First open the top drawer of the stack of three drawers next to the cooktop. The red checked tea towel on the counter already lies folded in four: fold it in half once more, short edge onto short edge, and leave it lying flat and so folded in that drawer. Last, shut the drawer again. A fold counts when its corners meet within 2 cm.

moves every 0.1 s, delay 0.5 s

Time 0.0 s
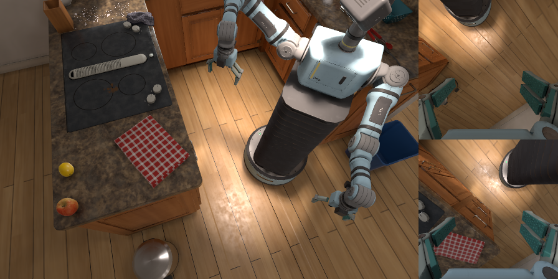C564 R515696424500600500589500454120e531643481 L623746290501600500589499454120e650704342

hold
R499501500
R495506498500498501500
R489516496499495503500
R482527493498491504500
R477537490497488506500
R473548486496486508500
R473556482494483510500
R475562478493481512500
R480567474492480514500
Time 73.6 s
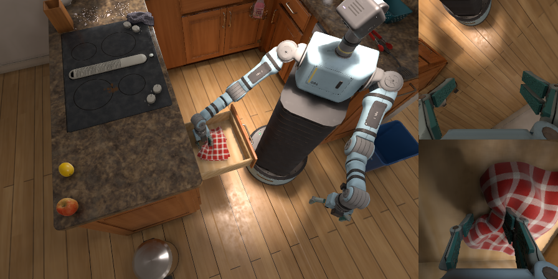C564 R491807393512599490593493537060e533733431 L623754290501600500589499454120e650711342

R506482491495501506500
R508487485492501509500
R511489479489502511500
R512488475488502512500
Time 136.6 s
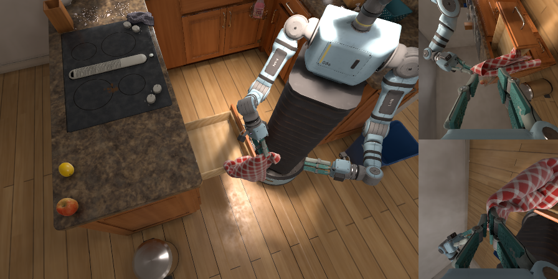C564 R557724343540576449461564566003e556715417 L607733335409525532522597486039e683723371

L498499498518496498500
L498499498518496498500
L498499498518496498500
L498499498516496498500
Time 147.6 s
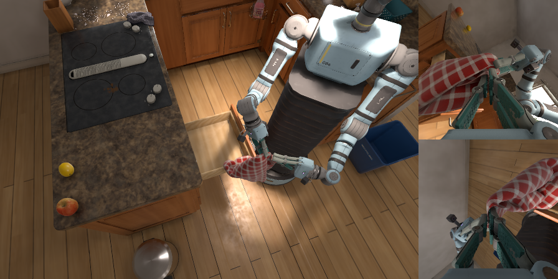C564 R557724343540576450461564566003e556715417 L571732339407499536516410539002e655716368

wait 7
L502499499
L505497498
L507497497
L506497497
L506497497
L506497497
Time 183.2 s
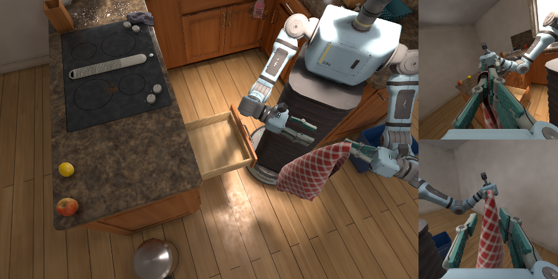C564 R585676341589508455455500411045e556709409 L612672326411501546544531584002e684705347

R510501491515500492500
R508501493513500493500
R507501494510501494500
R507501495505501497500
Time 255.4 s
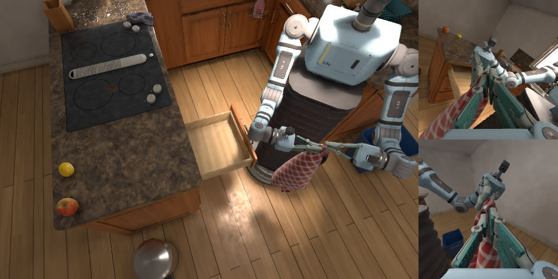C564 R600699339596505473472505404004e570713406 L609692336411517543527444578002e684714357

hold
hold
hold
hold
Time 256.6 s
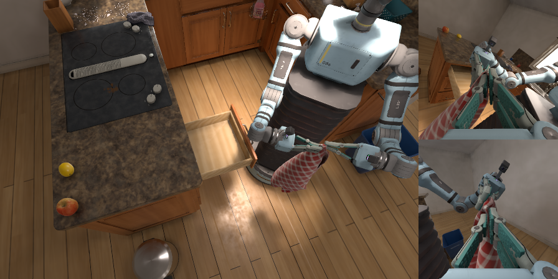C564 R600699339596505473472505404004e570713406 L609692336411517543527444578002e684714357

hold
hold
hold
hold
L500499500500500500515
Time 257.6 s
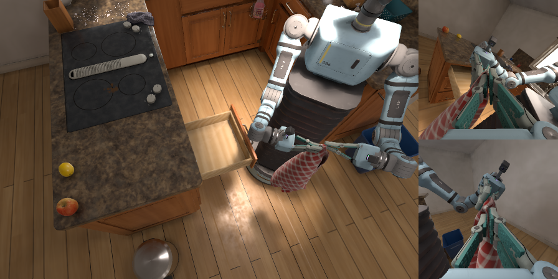C564 R600699339596505473472505404004e570713406 L609692336411517543527444578002e684714357

hold
L504499499
L508499497499500501500
L510498496
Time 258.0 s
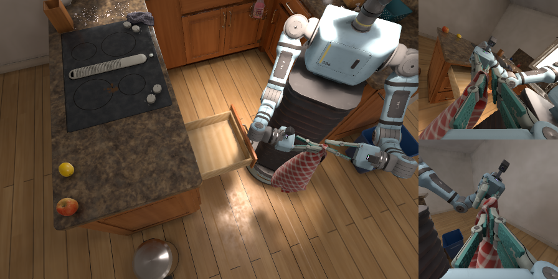C564 R600699339596505472472506404004e570713406 L609692336411517543527444578013e684714357

L510498496499500501500
L510498497
L509499497498500500500
L509499496
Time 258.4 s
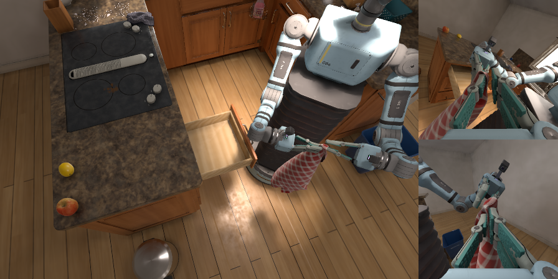C564 R600699339596505473472505404004e570713406 L610692336411517543527444578014e685714357

L509498496499501501500
L510498496499501501500
L509498497
L506499498499500500500
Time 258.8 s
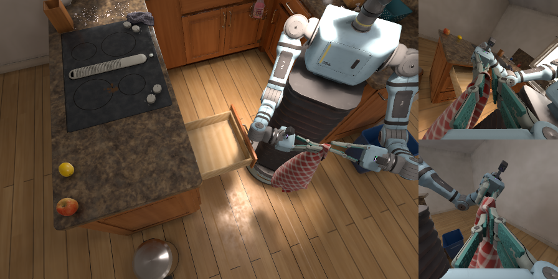C564 R600699339596505473472505404004e570713406 L615691334411517542527445579014e690713356

hold
hold
hold
hold
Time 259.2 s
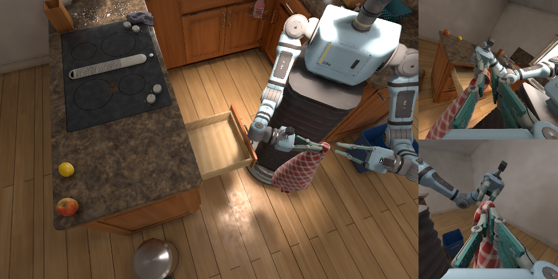C564 R600699339596505473472505404004e570713406 L619690332411517542528447580014e693711355

hold
L500502498497501502540
L500504496495501503540
L500504495494501503539
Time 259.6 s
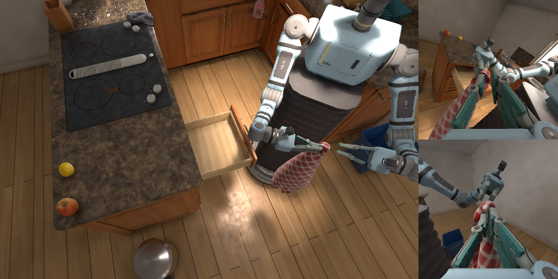C564 R600699339596505473472505404004e570713406 L620690332411517542528448580014e695710354

L499504496494501502500
L497503498495501502500
L494503501497500501500
L492502504
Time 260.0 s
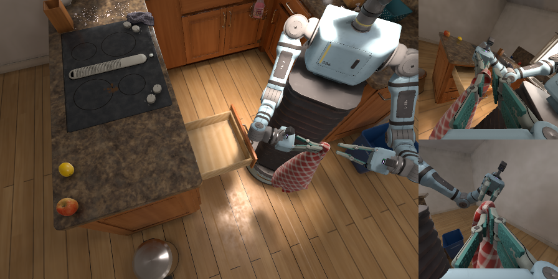C564 R600699339596505473472505404004e570713406 L620691331411517543530451582022e695710354

L491502505
L490502505
L489502505
L489502505
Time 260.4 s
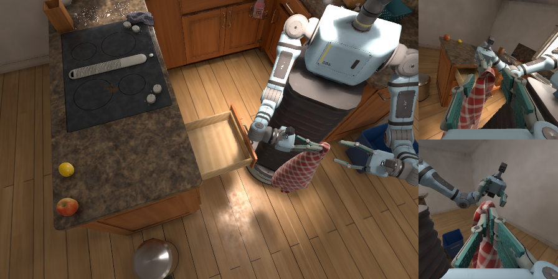C564 R600699339596505473472505404004e570713406 L619692330411517543533458585055e693710354

L490502506
L490501506
L491501505
L494500503
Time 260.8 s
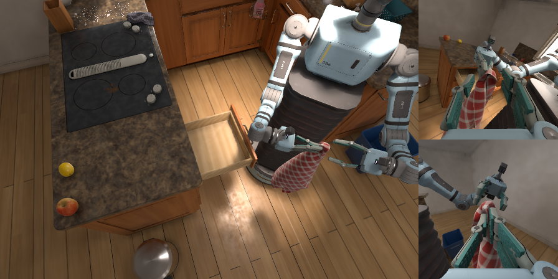C564 R600699339596505473472505404004e570713406 L615693332411517542532458585055e690712355

L498500502
hold
hold
L501499500495501503485
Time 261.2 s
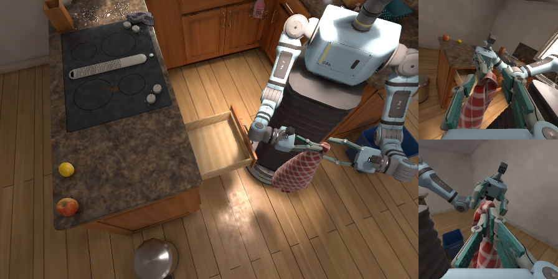C564 R600699339596505473472505404004e570713406 L610694334411517542532458585055e686714357

L501497500490502505500
L500496500488503506500
L500497501489502505500
L500498501494501503500
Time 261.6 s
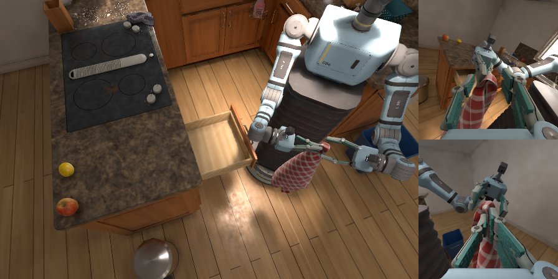C564 R600699339596505473472505404004e570713406 L609694335411517542532458585055e684715357

hold
hold
hold
L500500500500500500460
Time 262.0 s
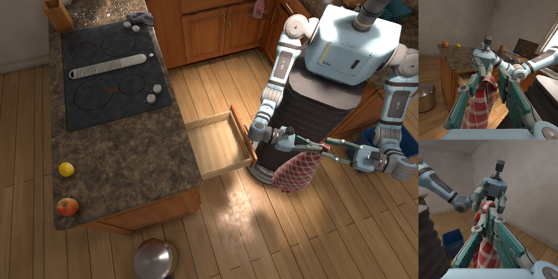C564 R600699339596505473472505404004e570713406 L609693334411517543537473589040e684714357

hold
hold
hold
hold
hold
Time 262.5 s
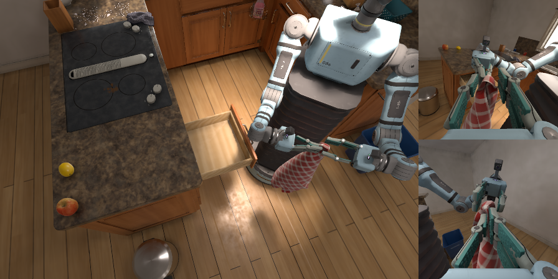C564 R600699339596505473472505404004e570713406 L609693335411517542538476589040e684714357

hold
hold
hold
hold
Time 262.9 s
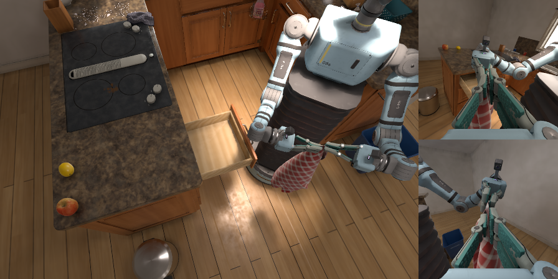C564 R600699339596505473472505404004e570713406 L609693335411517543538476589003e684714357

hold
hold
hold
hold
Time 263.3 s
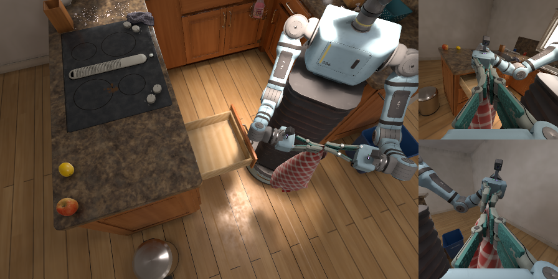C564 R600699339596505473472505404004e570713406 L609693335411517543538476589003e684714357

hold
hold
hold
hold
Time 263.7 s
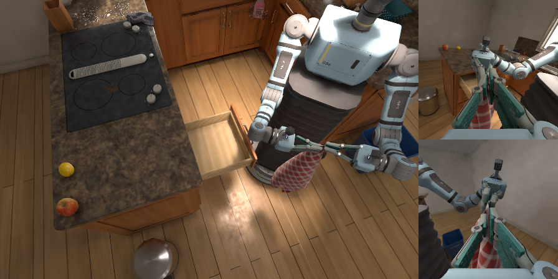C564 R600699339596505473472505404004e570713406 L609693335411517543538476589003e684714357

hold
hold
hold
hold
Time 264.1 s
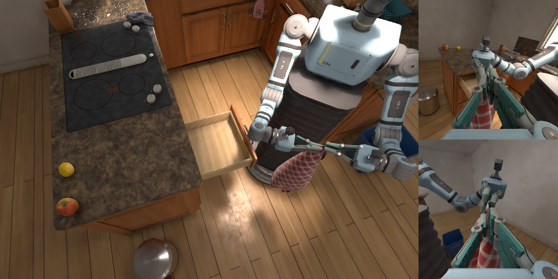C564 R600699339596505473472505404004e570713406 L609693335411517543538476589003e684714357

hold
hold
hold
hold
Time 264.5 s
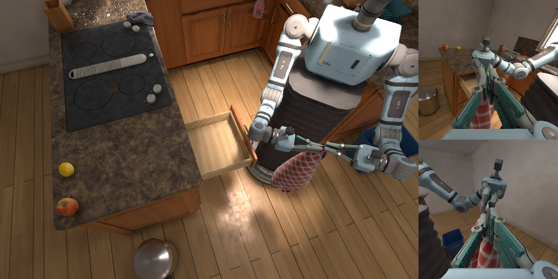C564 R600699339596505473472505404004e570713406 L609693335411517543538476589003e684714357

hold
L501499500
L502498500
L502497500
L501497500
L502497500
L502497499
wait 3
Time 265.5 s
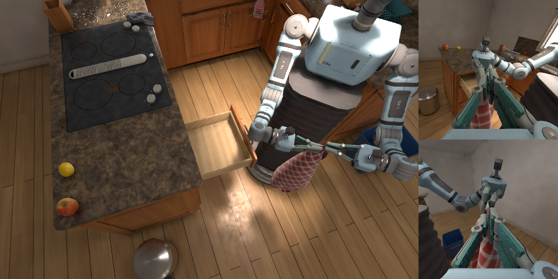C564 R600699339596505473472505404004e570713406 L610692334411517542538476589003e685714356

hold
hold
hold
hold
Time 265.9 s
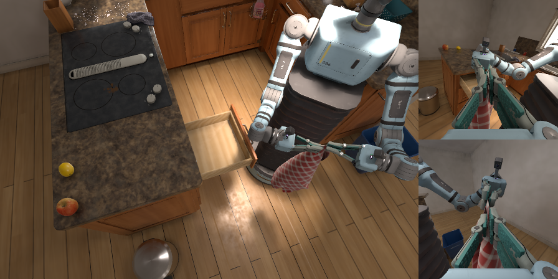C564 R600699339596505473472505404004e570713406 L610691334411517543538476589003e685713356

R500500501500500500531
hold
hold
R500500500
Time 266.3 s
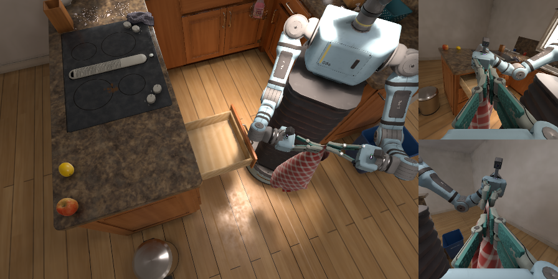C564 R600699339596505473472505404004e570713406 L610691334411517543538476589003e685713356

hold
hold
hold
L500499501
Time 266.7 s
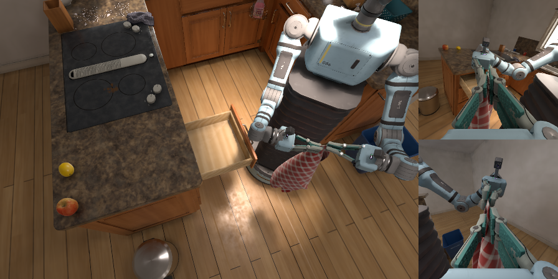C564 R600699339596505472472506404012e570713407 L610691334411517543538476589003e686713356

hold
hold
hold
hold
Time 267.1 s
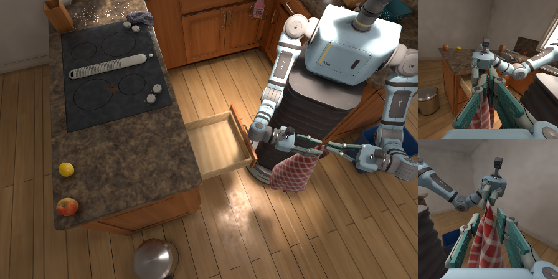C564 R600699339596505473472506404035e570713406 L610691334411517542538476589003e686713356

R492499504500501500500 L502498499498500502500
R485499508499502501500 L503497498496501503500
R481499510499503501500 L504496497495501504500
R481498510499503501500 L504495497494501506500
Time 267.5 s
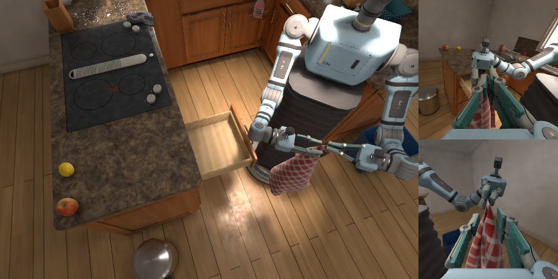C564 R600699339596505473472505404035e570713406 L610691334411517542538476589003e686713356

R481498510499502501500 L504495497494501506500
R482499510499502501500 L504496497495501506500
R482499510498502501500 L505496496495501506500
R482499510498502501500 L505496496494501506500
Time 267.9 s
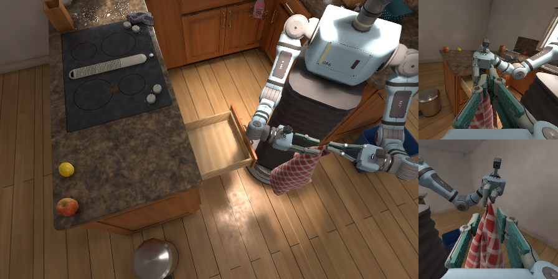C564 R597699340596505471471505405035e568714408 L611691334411516542539479590003e686713356

R482499510499503501500 L504496498495501505500
R483499509499502501500 L503497499497500504500
R489499506499501501500 L501498500498500502500
hold
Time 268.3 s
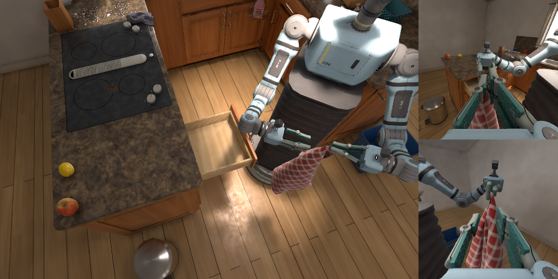C564 R589699344594507467466503406035e561715413 L613689332410512543542490590003e688712355

hold
hold
hold
R500499501
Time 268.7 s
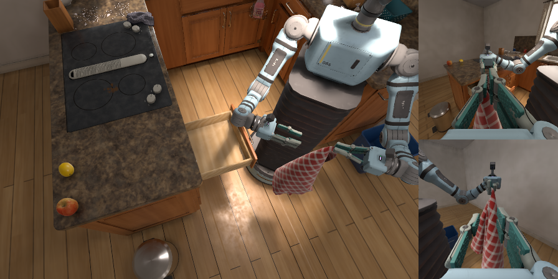C564 R582698348593508463463501407035e555715418 L615687331410509543543499590003e690712354

hold
hold
hold
hold
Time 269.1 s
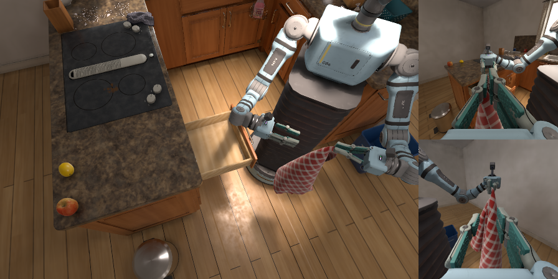C564 R581698349592508463463500407035e555715419 L615687331410509543543500590003e690711354

hold
hold
hold
hold
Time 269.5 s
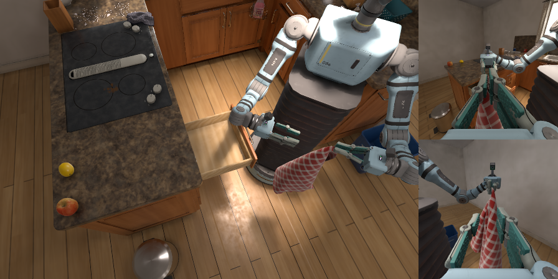C564 R580698349592508463463500407035e554715419 L615687331410509543543500590003e690711354

hold
hold
hold
hold
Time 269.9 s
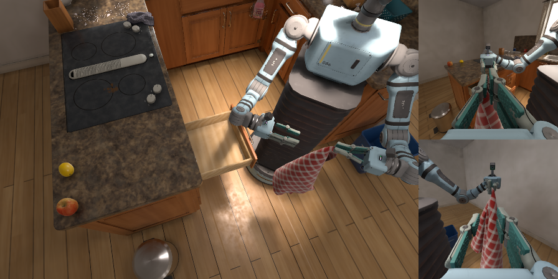C564 R581698349592508463463500407035e554715419 L615687331410509543543500590003e690711354

hold
hold
hold
hold
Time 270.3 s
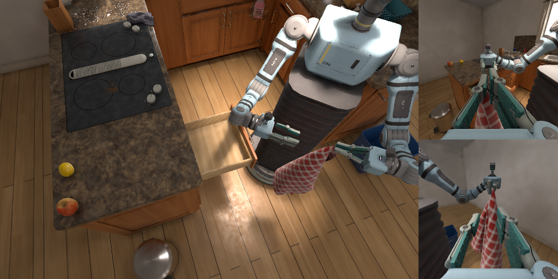C564 R580698349592508463463500407035e554715419 L615687331410509543543500590003e690711354

hold
hold
hold
hold
